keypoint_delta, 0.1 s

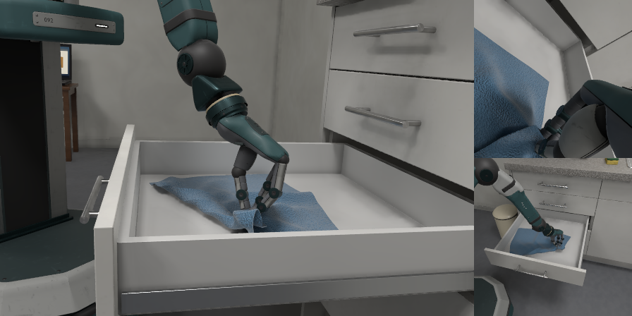R 42 217 588, -7 98 -19, 92 -1 -39, 1, tips 15 30 124, 20 45 124, 5 45 125. Camera 738, 1 23 97, 100 -5 0

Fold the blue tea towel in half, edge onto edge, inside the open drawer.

R502492496497498493489498498t501511497i500494498m500498498
